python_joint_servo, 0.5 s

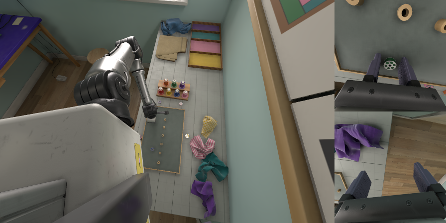R joints 15 69 -52 131 -129 79 -123, 293 -321 149, 0 0 -100, 0 -100 0, 94. L joints 16 70 -94 126 14 -57 68, 120 321 22, 0 0 -100, -26 -96 0, 39. Torso joints 552. Head 79 69. Camera 171 55 816, 7 35 -93, 98 -20 0
right.servo_j([0.270, 1.197, -0.913, 2.280, -2.258, 1.384, -2.144])
right.gripper.move(0.094)
left.servo_j([0.283, 1.220, -1.643, 2.205, 0.253, -0.992, 1.190])
left.gripper.move(0.039)
torso.move(0.552)
head.move(1.371, 1.200)

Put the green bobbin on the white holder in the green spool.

left.gripper.move(0.017)
